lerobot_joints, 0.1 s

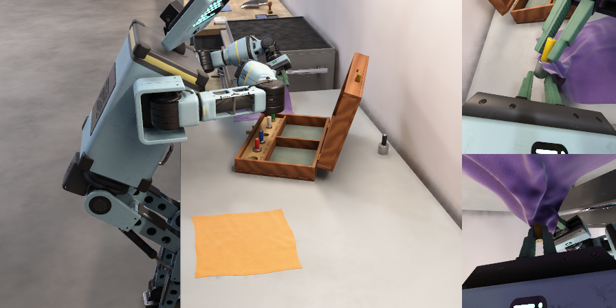R joints 120 -3 -92 93 24 -64 72, 559 212 102, 75 51 -41, -60 79 -12, 14. L joints 93 49 -47 80 116 -81 82, 591 239 64, 4 -81 -59, -84 29 -46, 23. Torso joints 331. Base. Camera -9 -1659 794, 17 87 -47, 98 -21 -4
{"right_j1.pos": 120.2, "right_j2.pos": -3.3, "right_j3.pos": -92.4, "right_j4.pos": 93.2, "right_j5.pos": 24.1, "right_j6.pos": -64.1, "right_j7.pos": 72.1, "right_grip.pos": 13, "left_j1.pos": 92.7, "left_j2.pos": 48.6, "left_j3.pos": -46.5, "left_j4.pos": 79.8, "left_j5.pos": 115.6, "left_j6.pos": -81.0, "left_j7.pos": 82.4, "left_grip.pos": 21, "t1.pos": 331.4, "forward.pos": 0.0, "left.pos": 0.0, "turn_left.pos": 0.0}

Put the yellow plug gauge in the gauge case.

{"right_j1.pos": 120.2, "right_j2.pos": -3.3, "right_j3.pos": -92.4, "right_j4.pos": 93.2, "right_j5.pos": 24.0, "right_j6.pos": -64.4, "right_j7.pos": 72.2, "right_grip.pos": 0, "left_j1.pos": 92.7, "left_j2.pos": 48.6, "left_j3.pos": -46.5, "left_j4.pos": 79.8, "left_j5.pos": 115.7, "left_j6.pos": -81.1, "left_j7.pos": 82.4, "left_grip.pos": 12, "t1.pos": 331.4, "forward.pos": -0.1, "left.pos": 0.0, "turn_left.pos": 0.0}
